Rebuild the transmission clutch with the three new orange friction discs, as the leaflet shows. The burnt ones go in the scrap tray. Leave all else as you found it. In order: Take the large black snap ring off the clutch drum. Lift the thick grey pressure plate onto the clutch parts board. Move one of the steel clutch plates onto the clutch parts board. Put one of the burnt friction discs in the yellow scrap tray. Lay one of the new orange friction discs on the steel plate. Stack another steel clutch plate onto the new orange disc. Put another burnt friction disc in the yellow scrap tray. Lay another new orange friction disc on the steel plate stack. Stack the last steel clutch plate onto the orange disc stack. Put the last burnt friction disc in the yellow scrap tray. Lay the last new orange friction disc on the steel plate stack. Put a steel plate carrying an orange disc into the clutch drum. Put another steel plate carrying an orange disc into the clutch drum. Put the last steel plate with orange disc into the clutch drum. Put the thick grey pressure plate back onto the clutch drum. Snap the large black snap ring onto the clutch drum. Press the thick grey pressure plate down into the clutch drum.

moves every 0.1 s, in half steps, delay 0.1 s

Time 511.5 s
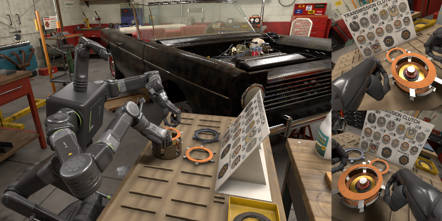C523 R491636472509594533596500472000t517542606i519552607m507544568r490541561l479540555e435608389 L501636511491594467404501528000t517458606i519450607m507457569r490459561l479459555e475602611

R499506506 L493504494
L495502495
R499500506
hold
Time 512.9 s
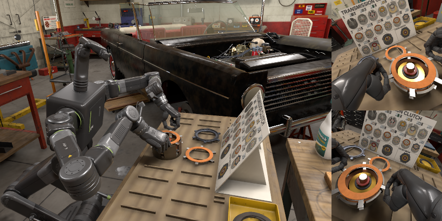C523 R490640471509594533596501472000t517542606i519552607m507544568r490541561l479540555e434610389 L501640510491594467404501528000t517458606i519450607m507457569r490459561l479459555e475604611

R499508506 L497508497
R499508506 L497510497
R499508506 L497510497
R499508506 L497510497
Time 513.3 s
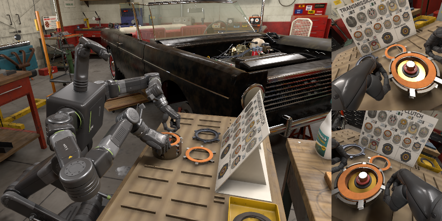C523 R490642472509594533596501472000t517542606i519552607m507544568r490541561l479540555e434611389 L501642510491594467404501528000t517458606i519450607m507457569r490459561l479459555e475605611

R499508506 L497510497
R499508506 L497510497
R499508506 L497508497
R499508506 L497506497
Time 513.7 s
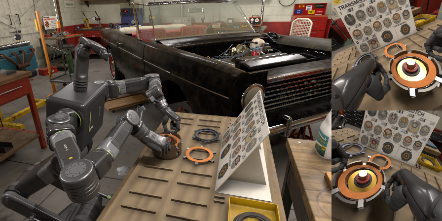C523 R490645472509594533596501472000t517542606i519552607m507544568r490541561l479540555e434613389 L501645510491594467404501528000t517458606i519450607m507457569r490459561l479459555e475607612

R499508506 L495506497
R499506506 L495504497
R499504506 L495502497
R499502506 L497502497
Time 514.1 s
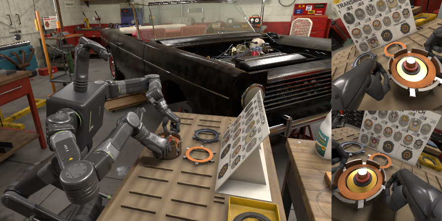C523 R490647472509594533596500472000t517542606i519552607m507544568r490541561l479540555e433614389 L501647510491594467404501528000t517458606i519450607m507457569r490459561l479459555e475608612

hold
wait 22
R497498503 L496498499
R498498502498500500500
R498498502496500499500 L498500502502500498500
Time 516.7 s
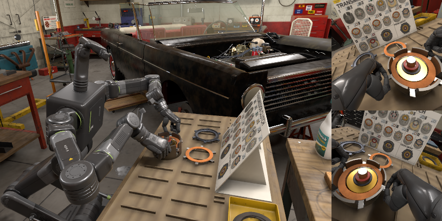C523 R490647472509594533596501472000t517542606i519552607m507544568r490541561l479540555e433614389 L501647510491594467404501528000t517458606i519450607m507457569r490459561l479459555e474608612

R498498500494500501500 L499500504505500497500
R496498499493498503500 L499498506507500497500
R497498497491500502500 L500498508509500498500
R495498495491500502500 L500496508509500498500
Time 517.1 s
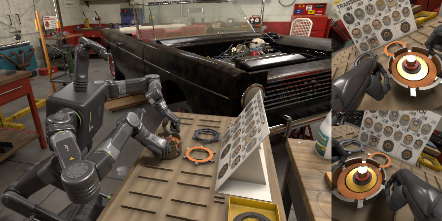C523 R490648471509595530596500472000t517542606i519552607m507544568r490541561l479540555e434614389 L501647511492595469404502529000t517458606i519450607m507457569r490459561l479459555e475608611

R495498493494500501500 L500498508507500497500
R497496493496500501500 L501498506504500499500
L499498504502500498500
hold
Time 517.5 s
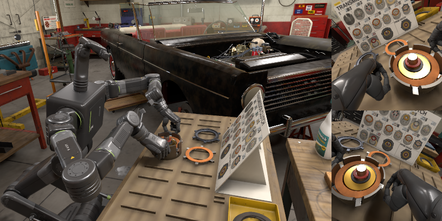C523 R489648470507596525596500473000t517542606i519552607m507544568r490541561l479540555e435613389 L501647513494596474404501529000t517458606i519450607m507457569r490459561l479459555e475607611

hold
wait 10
R498498502498500500500
hold
hold
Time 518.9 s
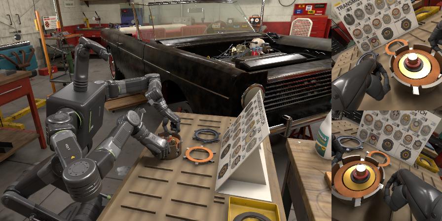C523 R489648469507597525596500472000t517542606i519552607m507544568r490541561l479540555e435613390 L502647513494597475404502529000t517458606i519450607m507457569r490459561l479459555e475606611

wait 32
R502498498 L504498499e501492496
R507498495502500500500 L509498498502500500500
R515498489 L517498496
R522500486502500498500 L524500495
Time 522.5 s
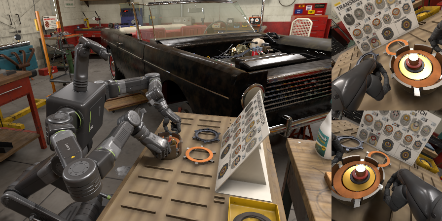C523 R490648469507597524596500473000t517542606i519552607m507544568r490541561l479540555e435612390 L502647513494597475404501529000t517458606i519450607m507457569r490459561l479459555e475605610

R530500486502500498500 L532500493502500498500
R536500486504500499500 L539500492
R541500483504500499500 L543502489502502498500
R545502482505502497500e496498499 L548504486502500498500
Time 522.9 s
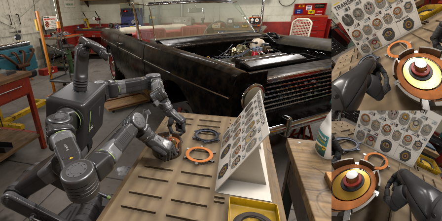C523 R495648467507596526596500473000t517542606i519552607m507544568r490541561l479540555e434613389 L508648511494597477404501529000t517458606i519450607m507457569r490459561l479459555e477605607

R552504481 L553504481505500497500
R557506482503500497500 L558506480507500497500
R559510483504500499500 L558510478507500497500
R562510481 L559510477505500497500
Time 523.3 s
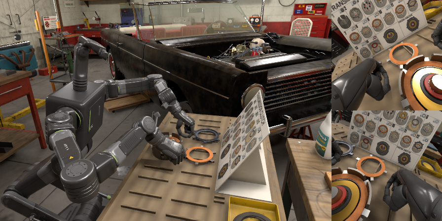C523 R507649462508595529596500472000t517542606i519552607m507544568r490541561l479540555e434613389 L520649508495598480404501529000t517458606i519450607m507457569r490459561l479459555e480605601

R557508482505502497500 L556508478505500497500e516498457
R553508485 L552506479505500497500
R543508489 L543504483
R532506495500500498500 L532506487
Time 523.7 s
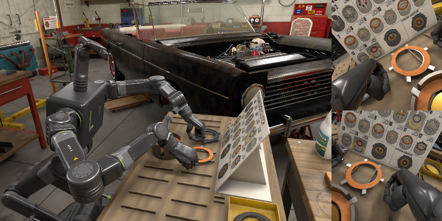C523 R519652459509594532596500472000t517542606i519552607m507544568r490541561l479540555e437615391 L532652503496599484405500530000t517458606i519450607m507457569r490459561l479459555e483606592

R520508501 L520508492500500498500
R514508503 L512508492
R510508502 L509506496
R508508502 L507506497
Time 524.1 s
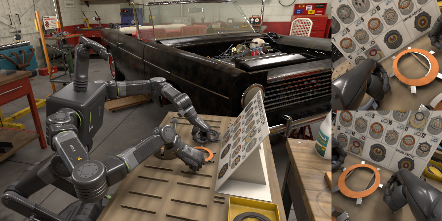C523 R525654458509594532596500472000t517542606i519552607m507544568r490541561l479540555e439616393 L537653500496599485405501530000t517458606i519450607m507457569r490459561l479459555e484607587

R505504503 L503504497
R503502503 L500502498
R502498502
hold
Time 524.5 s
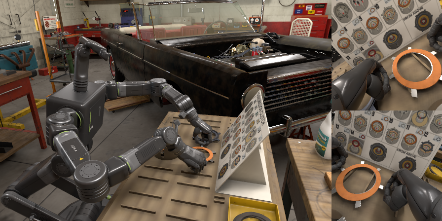C523 R526655458510594532596500472000t517542606i519552607m507544568r490541561l479540555e440617394 L539655499497599485405501530000t517458606i519450607m507457569r490459561l479459555e484608586

hold
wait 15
R497500503 L498500502
L498502502
R499502506 L496502501
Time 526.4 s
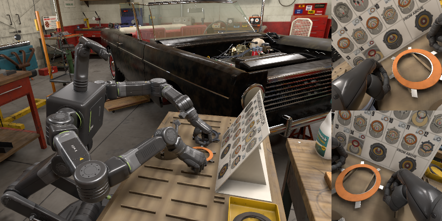C523 R526656458510594532596500472000t517542606i519552607m507544568r490541561l479540555e440617394 L539655499497599485405501530000t517458606i519450607m507457569r490459561l479459555e484608586

R499500506 L498502502
R499500506 L498502502
R497500505 L496502499
R499500506
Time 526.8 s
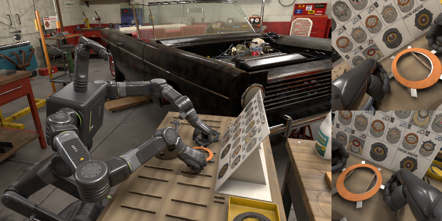C523 R526656459510594532596500472000t517542606i519552607m507544568r490541561l479540555e441618394 L538656499497599485405501530000t517458606i519450607m507457569r490459561l479459555e484608586

L497498497
R501496504 L497496497
R501496506 L497496495
hold
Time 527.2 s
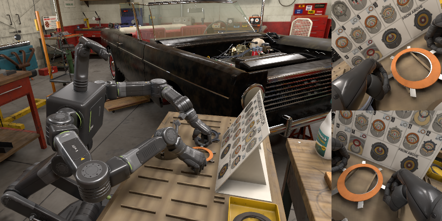C523 R527656459510594532596500471000t517542606i519552607m507544568r490541561l479540555e441618395 L538656499497599485404501530000t517458606i519450607m507457569r490459561l479459555e484608586

R498496508 L495498497
L495498497
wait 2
L495496497
R498494508 L495494497
